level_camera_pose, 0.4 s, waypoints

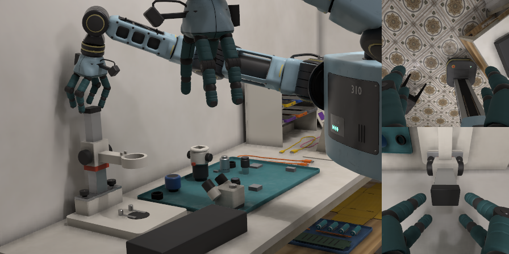R -286 260 1610, -21 97 14, -57 0 -82, 55, tips 18 -35 131, 19 36 131, -19 29 130, -19 -29 130. L 21 137 913, 0 100 0, -28 0 96, 112, tips 19 66 131, 19 -66 131, -19 -66 131, -19 66 131. Base. Camera 567, -1 20 98, 100 5 0
R428565652479597514443500418055t500500500i500500500m500500500r500500500 L505534478500600500472500596112t500500500i500500500m500500500r500500500 B500500500

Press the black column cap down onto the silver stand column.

R429564652475596516443499418053t500501500i500499500m500505501r500494501
